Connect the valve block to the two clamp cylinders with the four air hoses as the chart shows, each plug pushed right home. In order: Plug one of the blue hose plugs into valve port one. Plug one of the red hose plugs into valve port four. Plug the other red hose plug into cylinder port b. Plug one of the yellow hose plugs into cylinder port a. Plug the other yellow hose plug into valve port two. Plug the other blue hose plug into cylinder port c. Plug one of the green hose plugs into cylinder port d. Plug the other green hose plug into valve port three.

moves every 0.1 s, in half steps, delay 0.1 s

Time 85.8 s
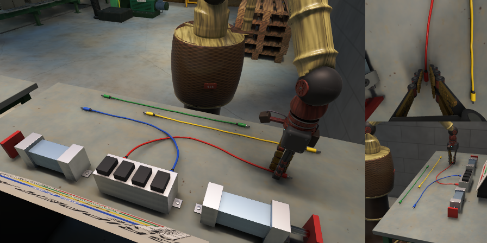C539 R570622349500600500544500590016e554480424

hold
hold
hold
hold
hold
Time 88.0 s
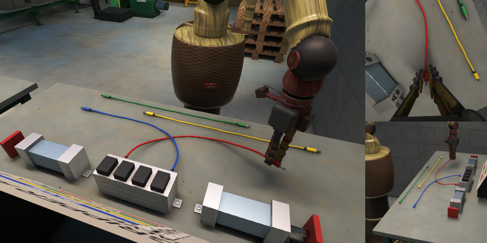C539 R560607349500600500579500562012e547469429

R426494499501558502500
R427496500500558500500
R427496500498558501500
R424500497498558501500
R425506494501558502500
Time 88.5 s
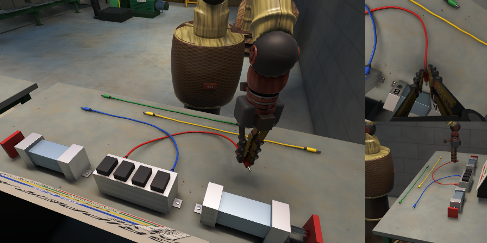C539 R540605348500600500599500513012e537468429

R435514487501554502500
R451524479500546500500
R470528475498528501500
R484528477498512501500
R494518485
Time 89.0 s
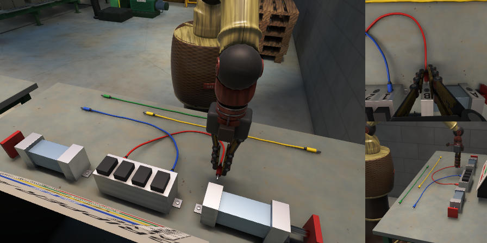C539 R525611343500600501595500470012e529474425

R498506494
R498500501
hold
hold
hold
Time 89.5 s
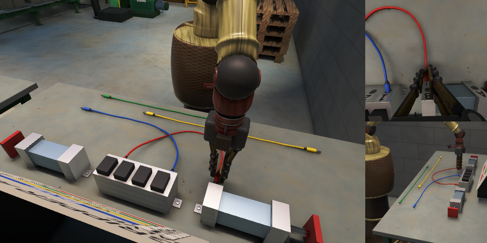C539 R524614341500600500595500469012e529477423

hold
R501496502
hold
R501496502
hold
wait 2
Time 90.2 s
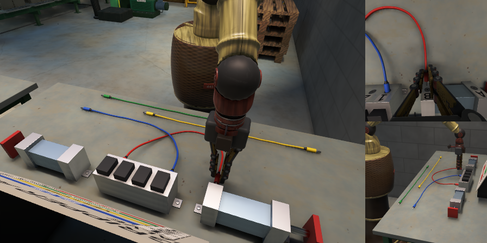C539 R525614341500600500595500469012e529477423

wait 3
R499496498
R497496495
R497496492
R497496492
R498496494
R497496495
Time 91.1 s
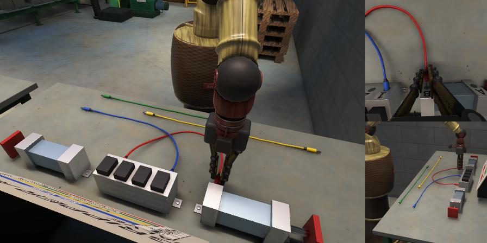C539 R524614339500600500595500469012e529479422

R495496493
R495496493
R497496492
R495494493
hold
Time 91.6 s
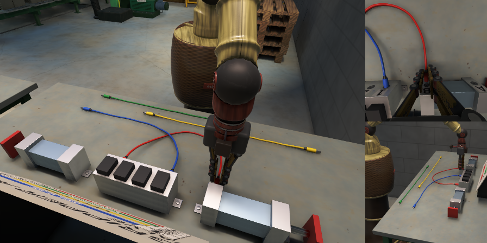C539 R524614337500600500595500469012e528480421

hold
hold
R498494497
R495494493
R493494490
R492494489
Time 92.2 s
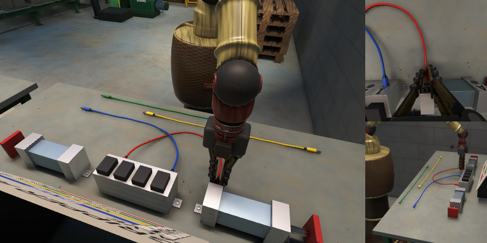C539 R524614336500600501595500469012e528481420

R492494486
R494492487
R492492486
R490490483
R489490478
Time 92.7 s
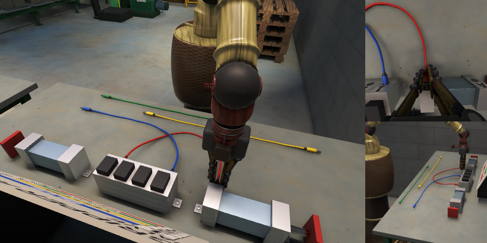C539 R523614334500600502595500469012e528483419

R487490475
R489488478
hold
hold
hold
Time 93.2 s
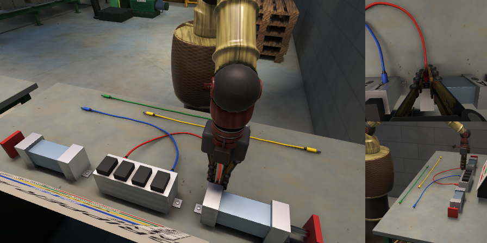C539 R523614333501600503595500469012e527485418

R494492492
R496496501
R499498506
R499498508
hold
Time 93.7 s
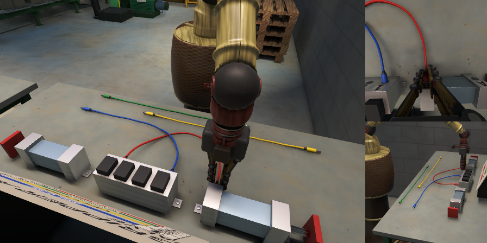C539 R523614333500600500595500469012e527483419

hold
hold
R498496504
R496494501500500500520
R496494498
hold
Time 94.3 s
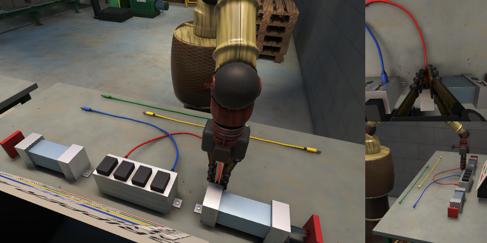C539 R523614333500600500595500469012e528482419

R497494500
hold
hold
hold
hold
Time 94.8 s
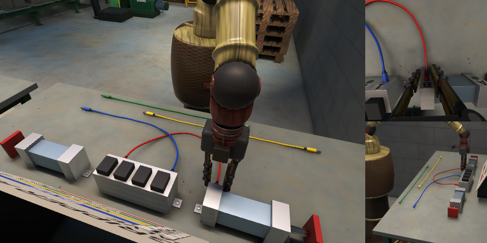C539 R522614333500600500595500469032e527483419

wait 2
R499484506
R501472509
R510458527500492500500
R524456551500480500500
R553466565500464500500
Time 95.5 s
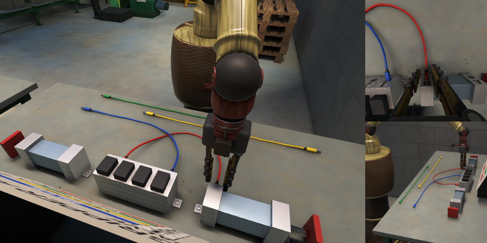C539 R523609335500600500596500471032e528478422

R584482563500450500500
R604496556503444500500
R610498547503442500500
R610500547502442499500
R608498549500442497500
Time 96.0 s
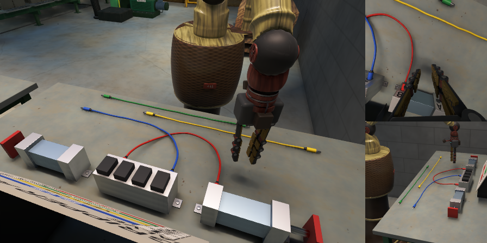C539 R545605350499600500599501514032e540467430

R608498549500442497500
R607498547500442500500
R608500546500442500500
R608498546500442497500
R604502546500444497500
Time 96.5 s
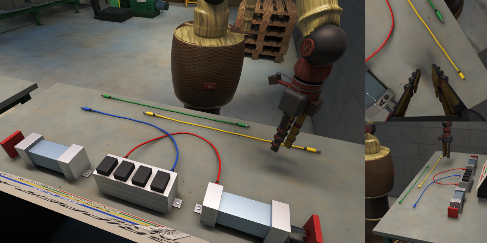C539 R574606362499600499578501563032e555464436

R597508544502446499500
R583518537502452499500
R565528530500460497500
R544530520500470497500
R526524513500480497500
